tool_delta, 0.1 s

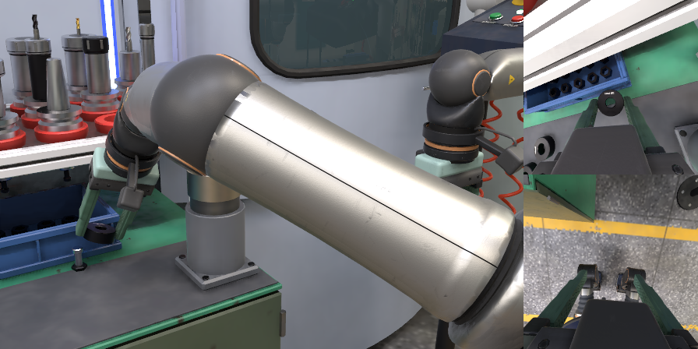R 229 350 675, 0 100 0, 84 0 54, 80. L -227 353 758, -41 85 33, 88 28 38, 44. Camera 408, 0 34 94, 100 0 0

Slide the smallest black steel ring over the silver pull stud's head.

R500500500 L498496500500500500490
